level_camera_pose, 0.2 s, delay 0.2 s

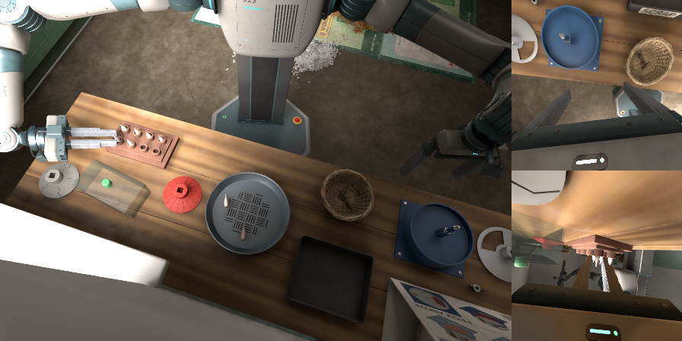R -415 795 455, 93 32 20, -21 0 98, 24. L 470 692 307, 0 100 0, -100 0 4, 128. Base. Camera 851, 2 91 40, 100 -2 0
R396699364593532520479500598024 L617673327500600500400500504128 B500500500

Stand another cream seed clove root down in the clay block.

R396695363589538525474500596026
